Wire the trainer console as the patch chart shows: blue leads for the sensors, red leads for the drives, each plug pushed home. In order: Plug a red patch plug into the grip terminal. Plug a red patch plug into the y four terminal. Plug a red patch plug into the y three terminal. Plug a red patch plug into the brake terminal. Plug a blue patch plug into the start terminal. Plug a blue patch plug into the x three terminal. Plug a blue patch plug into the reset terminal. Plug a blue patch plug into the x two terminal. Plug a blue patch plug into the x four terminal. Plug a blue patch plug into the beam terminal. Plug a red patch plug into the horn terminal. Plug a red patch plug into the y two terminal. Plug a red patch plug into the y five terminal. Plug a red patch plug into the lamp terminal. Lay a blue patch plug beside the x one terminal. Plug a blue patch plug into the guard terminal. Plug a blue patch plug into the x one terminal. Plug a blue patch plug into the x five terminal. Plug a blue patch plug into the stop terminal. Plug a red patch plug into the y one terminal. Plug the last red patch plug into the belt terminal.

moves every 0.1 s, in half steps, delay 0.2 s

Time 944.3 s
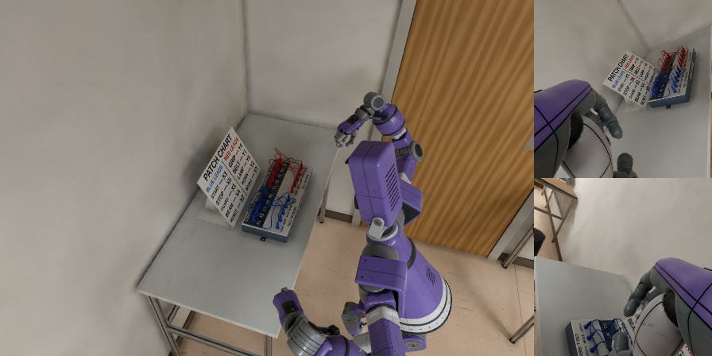C545 R575763558478596486419474448011t518528607i517565608m506543574r490540566e649778565 L510764380492596526529527408010t518471606i518435607m506457575r490460566e575767327

done
